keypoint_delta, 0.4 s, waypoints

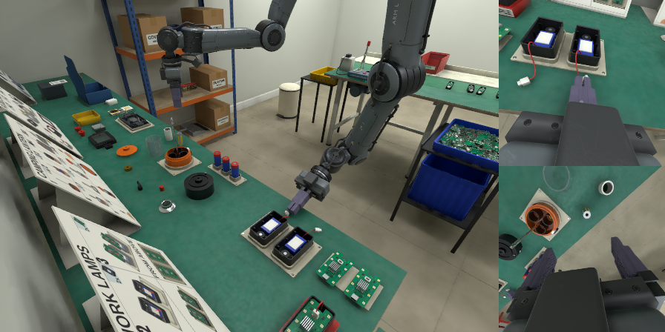R -270 365 964, 0 100 0, -18 0 98, 94. L 130 556 571, -66 41 -64, -70 0 72, 2. Base. Camera 575, 0 57 82, 100 0 0

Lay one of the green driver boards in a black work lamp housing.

R500500500 L500500500483500518517500482
